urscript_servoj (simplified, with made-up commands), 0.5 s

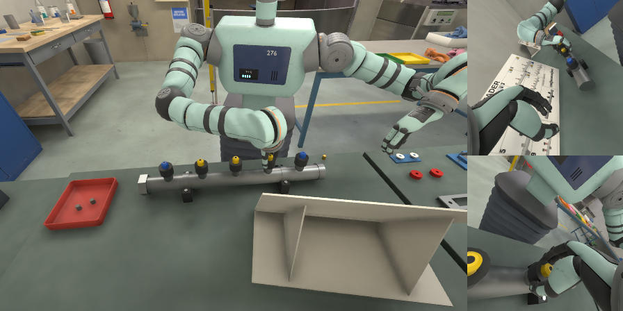R joints 79 16 -59 77 -114 117 58, 385 66 107, 0 0 -100, -93 36 0, 33, tips 13 16 104, 20 63 105, 5 63 105. L joints 0 71 28 121 130 -100 7, 367 374 189, 0 0 -100, -64 77 0, 24, tips 12 -21 104, 20 -58 105, 6 -58 105. Torso joints 236. Base. Camera 860 45 528, -75 -13 -65, -18 98 0
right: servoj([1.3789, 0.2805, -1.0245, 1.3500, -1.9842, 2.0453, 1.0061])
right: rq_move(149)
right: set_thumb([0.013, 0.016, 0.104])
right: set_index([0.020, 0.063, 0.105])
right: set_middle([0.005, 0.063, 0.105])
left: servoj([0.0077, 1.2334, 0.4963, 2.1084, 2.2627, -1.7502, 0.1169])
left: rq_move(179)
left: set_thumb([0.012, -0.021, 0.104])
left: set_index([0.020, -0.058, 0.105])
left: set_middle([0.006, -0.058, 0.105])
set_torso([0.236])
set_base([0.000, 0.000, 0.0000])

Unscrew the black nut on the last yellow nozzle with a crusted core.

right: servoj([1.7771, 0.1141, -1.5134, 1.1049, -1.8920, 2.3274, -0.1335])
right: rq_move(211)
right: set_thumb([0.019, 0.063, 0.081])
right: set_index([0.017, 0.038, 0.097])
right: set_middle([0.004, 0.038, 0.094])
left: servoj([0.0060, 1.2333, 0.4984, 2.1105, 2.2631, -1.7502, 0.1179])
left: rq_move(177)
left: set_middle([0.006, -0.058, 0.106])
set_base([0.000, 0.000, -0.0002])
